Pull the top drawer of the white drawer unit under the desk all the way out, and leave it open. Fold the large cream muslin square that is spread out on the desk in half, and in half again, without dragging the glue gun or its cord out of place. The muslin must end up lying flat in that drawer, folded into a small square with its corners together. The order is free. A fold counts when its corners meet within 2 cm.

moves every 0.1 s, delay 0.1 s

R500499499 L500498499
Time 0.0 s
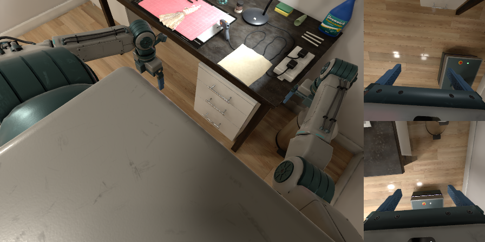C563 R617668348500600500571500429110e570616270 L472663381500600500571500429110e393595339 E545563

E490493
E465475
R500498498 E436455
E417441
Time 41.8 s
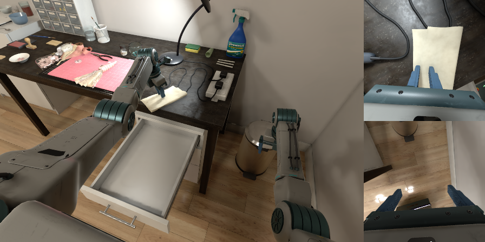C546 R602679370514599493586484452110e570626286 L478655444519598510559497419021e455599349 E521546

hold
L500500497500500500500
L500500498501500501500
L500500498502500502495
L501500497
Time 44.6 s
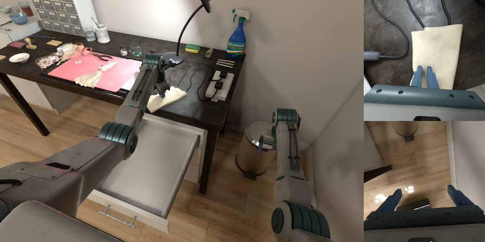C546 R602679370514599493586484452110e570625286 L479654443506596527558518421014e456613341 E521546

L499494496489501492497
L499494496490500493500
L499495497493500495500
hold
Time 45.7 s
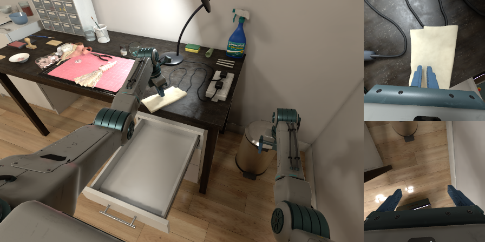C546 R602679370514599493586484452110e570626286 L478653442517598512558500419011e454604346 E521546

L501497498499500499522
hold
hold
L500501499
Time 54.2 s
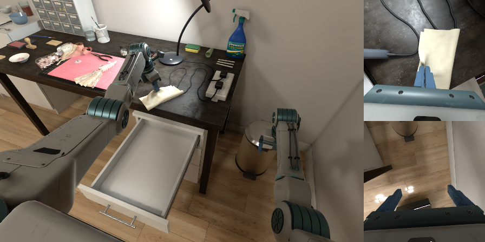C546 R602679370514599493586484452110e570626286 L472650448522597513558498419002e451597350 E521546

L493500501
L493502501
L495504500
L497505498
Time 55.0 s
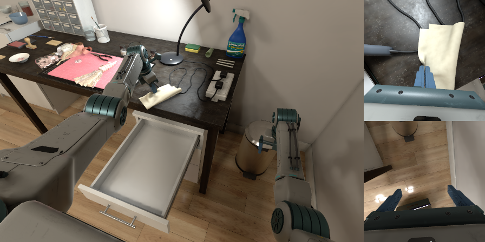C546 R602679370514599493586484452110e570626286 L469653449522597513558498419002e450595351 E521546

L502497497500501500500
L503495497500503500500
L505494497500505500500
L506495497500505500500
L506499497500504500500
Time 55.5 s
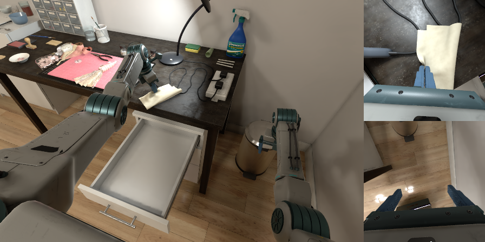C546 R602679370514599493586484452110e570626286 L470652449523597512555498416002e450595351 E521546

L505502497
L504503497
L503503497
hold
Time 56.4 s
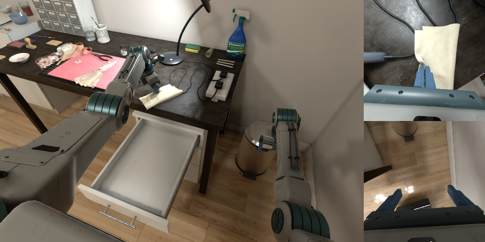C546 R602679370514599493586484452110e570626286 L472653448523597512552498415002e452595351 E521546

L505485496500506500500
L507486496500506500500
L507490496501505500500
L506496497
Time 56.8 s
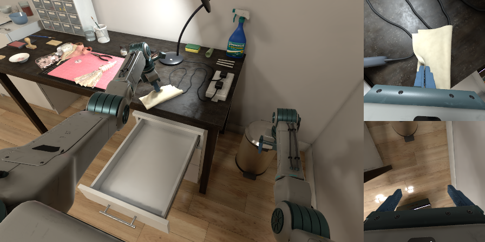C546 R602679370514599493586484452110e570626286 L474650447524597510546498411002e452594351 E521546

L504502498502501500500
L502506499504500500500
L500509499505500500500
L499509499
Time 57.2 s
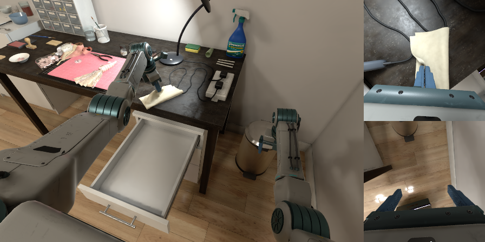C546 R602679370514599493586484452110e570626286 L475650447524596512544500410002e452596350 E521546

L499507499503500499500
hold
L500500499502500500500
hold
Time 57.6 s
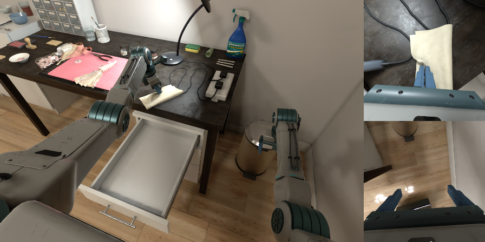C546 R602679370514599493586484452110e570626286 L475653447525596516544503410002e451600348 E521546

hold
hold
L499497499
L497496500500500500510
L495495501500500500505
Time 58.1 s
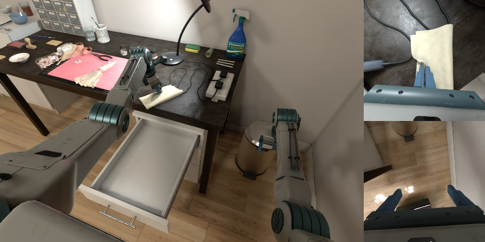C546 R602679370514599493586484452110e570626286 L475653448525596516544504410002e451600348 E521546

L495495502500500500508
L496495502
L497496502500500500505
L498497501
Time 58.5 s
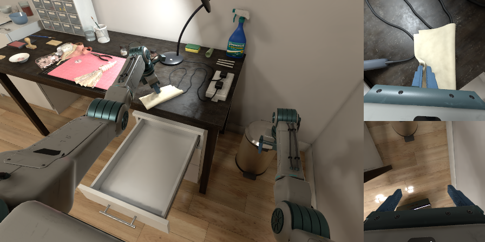C546 R602679370514599493586484452110e570626286 L473652449525596516544504410004e451598349 E521546

L498495501500500500508
L498490501
L499484501501501500500
L500482499501503501500
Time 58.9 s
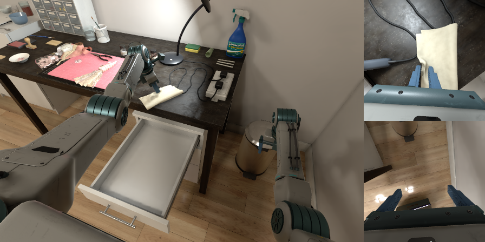C546 R602679370514599493586484452110e570626286 L472651450525596516544504410018e451595350 E521546

L500482497501506501500
L501486495500512503500
L502489494500517504500
L503492493500520504500
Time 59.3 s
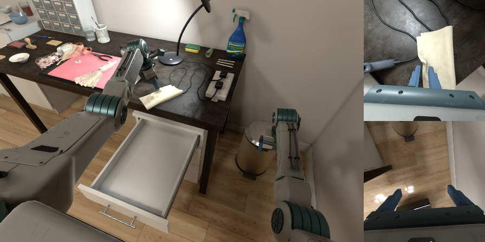C546 R602679370514599493586484452110e570626286 L472646450524596515537505407018e450594351 E521546

L503493492501520504500
L502493492501521505500
L502493492501521505503
L502493492501521505500
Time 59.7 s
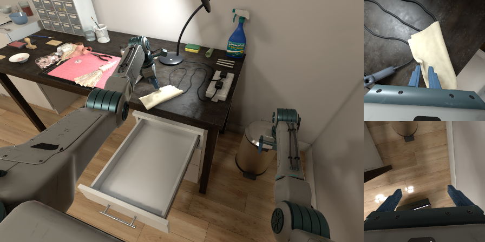C546 R602679370514599493586484452110e570626286 L473644448522597510513507401018e452592352 E521546

L502493492501521505500
L502493492501521505500
L502493492501521505500
L502495492501521505500
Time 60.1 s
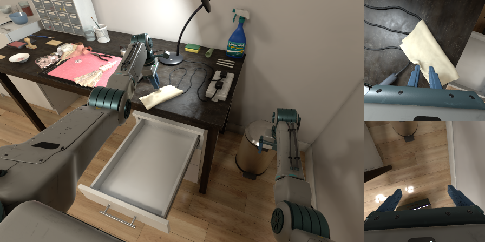C546 R602679370514599493586484452110e570626286 L473642446518598505486508401021e454590352 E521546

L503496492500521504500
L503497492500521504500
L502497492501520505500
L502497492501520505500
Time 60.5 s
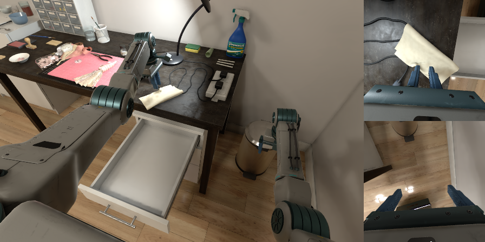C546 R602679370514599493586484452110e570626286 L474641444514599502463507407021e456590353 E521546

L502497492501521505500
L502497492501521505500
L502497492501521505500
L502497492500521505500
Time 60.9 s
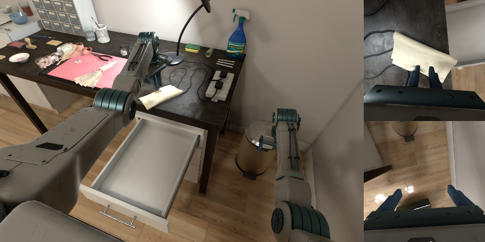C546 R602679370514599493586484452110e570626286 L474641442508600500440505420021e457592352 E521546

L502497493500520504500
L502498493500518504500
L501498494501514503500
L501498496501509502500
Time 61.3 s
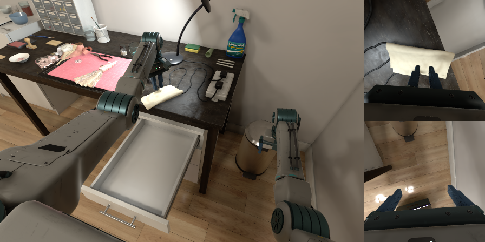C546 R602679370514599493586484452110e570626286 L475640440502600499421501438021e459594351 E521546

hold
hold
hold
L503504501505500499492
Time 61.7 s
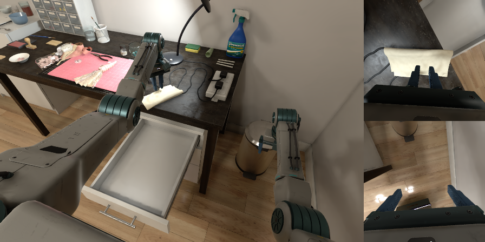C546 R602679370514599493586484452110e570626286 L475641439500600500415500447021e460595350 E521546

L505511504511500499486
L506518507517499498500
L507520509519499498479
L505520509516499498500
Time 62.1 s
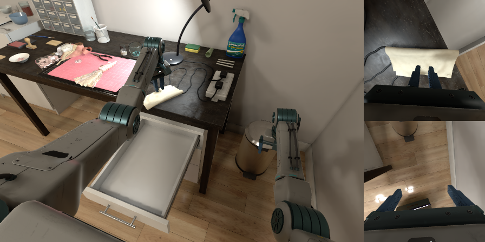C546 R602679370514599493586484452110e570626286 L477644441501599511415507447008e459602347 E521546

L503519509512500498500
L500516509
L497512510
L495506511501500500500
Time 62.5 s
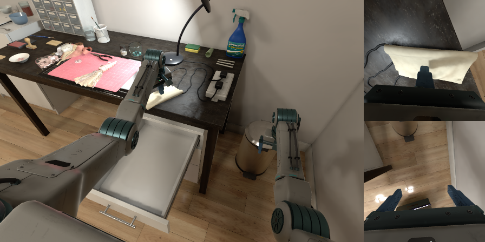C546 R602679370514599493586484452110e570626286 L478652445504596526416517449000e457610342 E521546

L494502512
L494499513
L494498512
L493495511
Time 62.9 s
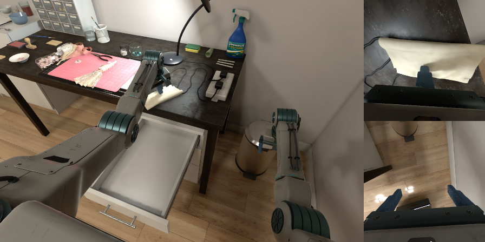C546 R602679370514599493586484452110e570626286 L476654449504596527416517449000e457605345 E521546

L492492509
L491486502498500501500
L489481493495500501500
L486483480489500502500
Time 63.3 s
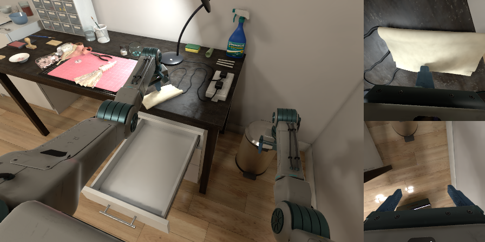C546 R602679370514599493586484452110e570626286 L473652453503596526416517449000e457599348 E521546

L483488469484500502500
L482494463482500502500
L481499462483500502500
L481505465488500501500
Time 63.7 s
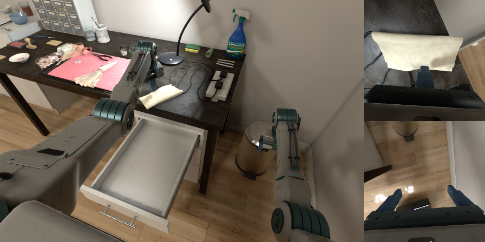C546 R602679370514599493586484452110e570626286 L468648446501599513415508447000e454599349 E521546

L483511470
L487515480
L490515490
L493510498
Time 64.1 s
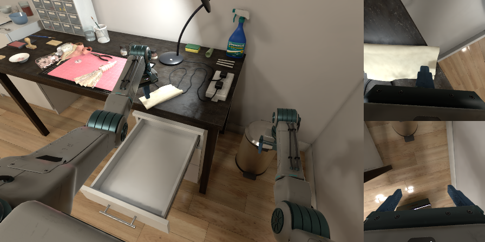C546 R602679370514599493586484452110e570626286 L461651434500600500415500447000e449607345 E521546

L494505502
L493500504
L492497505
L492495504
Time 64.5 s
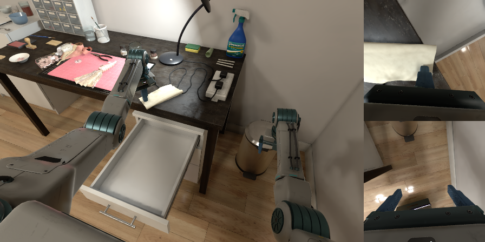C546 R602679370514599493586484452110e570626286 L459655435500600500415500447000e448606345 E521546

L492495504
L492496504
L492497505
L494499504
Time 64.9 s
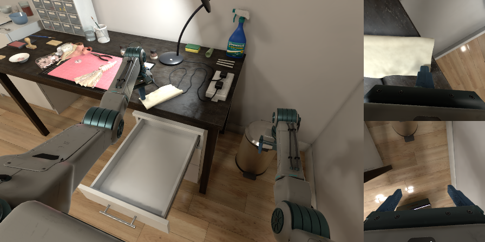C546 R602679370514599493586484452110e570626286 L456654437500600500415500447000e447603347 E521546

L496501503
L498500501
hold
hold
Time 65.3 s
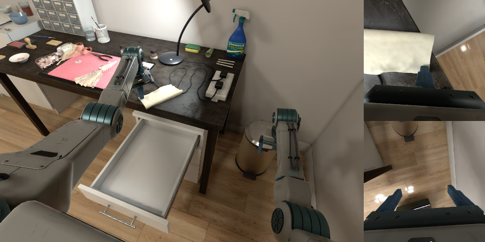C546 R602679370514599493586484452110e570626286 L454654439500600500415500447000e447600348 E521546

hold
L500499498
L500500498
L500501498
L501502498
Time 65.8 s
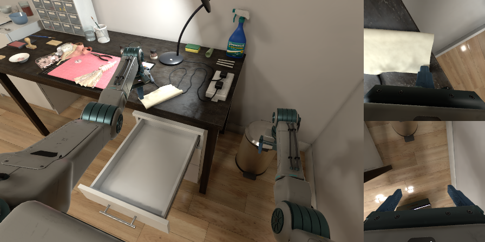C546 R602679370514599493586484452110e570626286 L453655439500600500415500447000e446601348 E521546

L501502498
hold
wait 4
L501497498
L502491498500500500510
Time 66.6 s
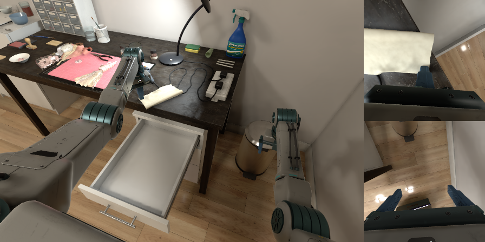C546 R602679370514599493586484452110e570626286 L453655439500600500415500447000e447601348 E521546

L506483499500500500507
L512476499500500500519
L523475500
L533478501500500501533
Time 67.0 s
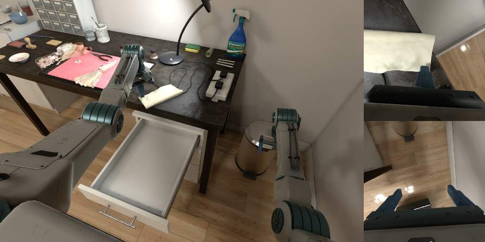C546 R602679370514599493586484452110e571625285 L455651439500600500415500447000e447600348 E521546

L539481502
L540482502500500500536
L534485501
L526487500
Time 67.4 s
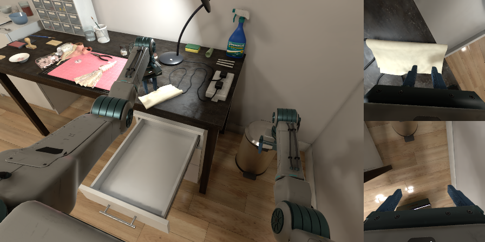C546 R602679370514599493586484452110e570626286 L468644440500600500415500447040e455596350 E521546

L516492499
L507495499
hold
hold
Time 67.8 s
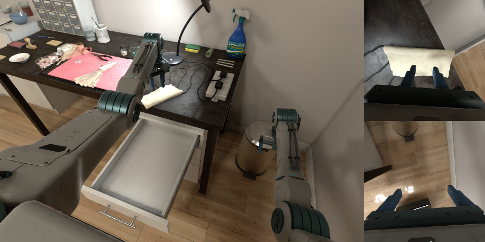C546 R602679370514599493586484452110e570626286 L475641441500600500415500447040e460593351 E521546

hold
L502507500502499502500
L503517502504499503500
L504526503505499503500
L503527503505500503500
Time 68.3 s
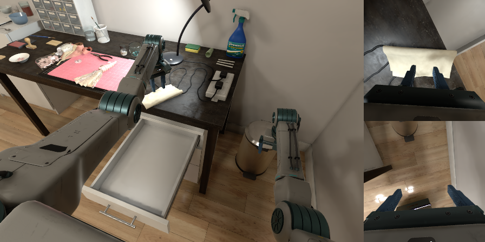C546 R602679370514599493586484452110e570626286 L475644441498600502416499446040e461593351 E521546

L502522501
L500515500
L500507499
hold
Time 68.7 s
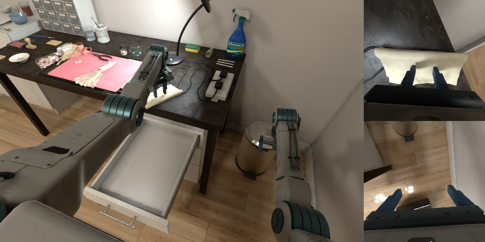C546 R602679370514599493586484452110e570626286 L476653442496600506416499446040e462595350 E521546

hold
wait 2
L500499497
L500500497
L500501498
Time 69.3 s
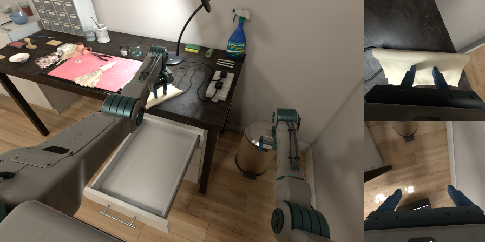C546 R602679370514599493586484452110e570626286 L476654443496600506416500446040e462595350 E521546

L500501498500499500492
L500500498
L500500498500500500500
L500501498500500500490
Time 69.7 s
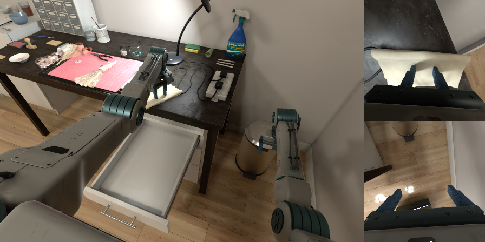C546 R602679370514599493586484452110e570626286 L476655443496600506416500445040e462595350 E521546

L499501498500500500490
L499501497
L499501497500500500510
hold
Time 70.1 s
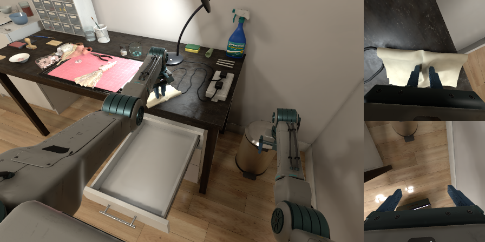C546 R602679370514599493586484452110e570626286 L476655443496600506416500445022e462594350 E521546

hold
hold
L499501498500500500490
L500501498500500500490
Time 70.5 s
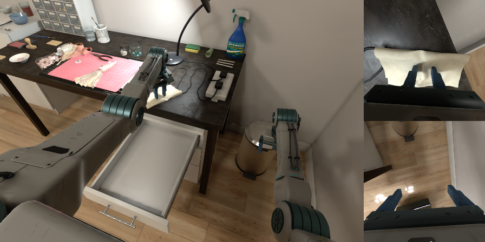C546 R602679370514599493586484452110e570626286 L476655443496600506416500445032e462595350 E521546

L500501498500500500490
hold
L499501497500500500493
hold
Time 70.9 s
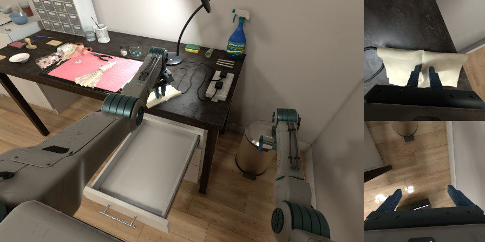C546 R602679370514599493586484452110e570626286 L476655443496600506416500445022e462595350 E521546

hold
L500502498
L500502498500500501493
L500501498
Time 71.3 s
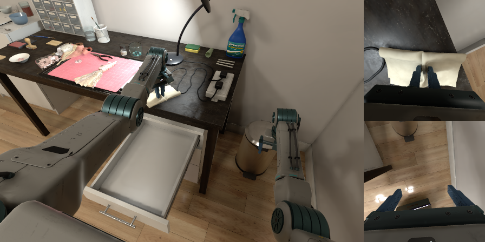C546 R602679370514599493586484452110e570626286 L476655443496600506416500445016e462595350 E521546

L500501498500500500495
hold
L499502497
hold
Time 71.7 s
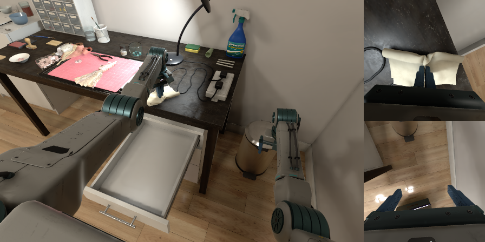C546 R602679370514599493586484452110e570626286 L476655443496600506416500445002e462595350 E521546

hold
hold
L499497497
L499492497
L499483497501500499500
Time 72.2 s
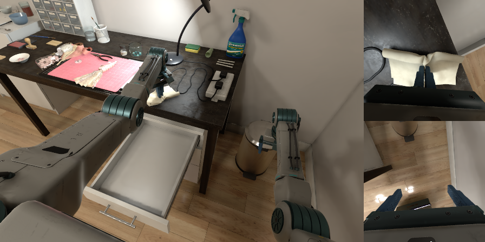C546 R602679370514599493586484452110e570626286 L476655443496600506416500446002e462595350 E521546

L499473496503500497500
L498465493505500493500
L497459491506500490500
L497457489507500488500
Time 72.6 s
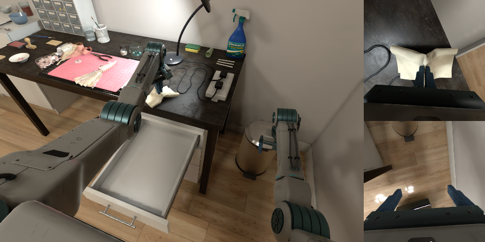C546 R602679370514599493586484452110e570626286 L476647442500600509416505446002e459601347 E521546

L497457490507500487500
L498462491507500489500
L498470493505500491500
L500481495503500494500
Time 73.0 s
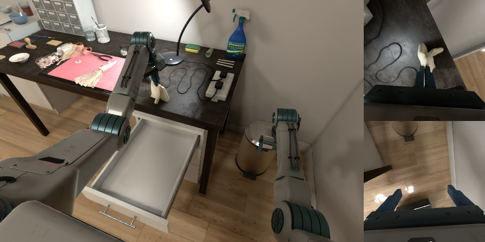C546 R602679370514599493586484452110e570626286 L475633439514597518418522447002e450608344 E521546

L500491497
hold
hold
hold
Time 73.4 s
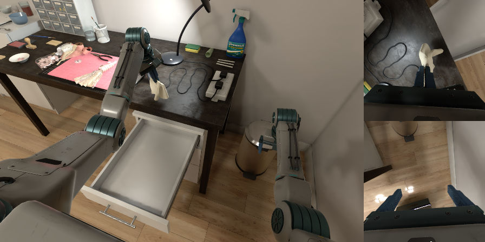C546 R602679370514599493586484452110e570625286 L474628438519596521419527447002e448609343 E521546

hold
hold
hold
hold
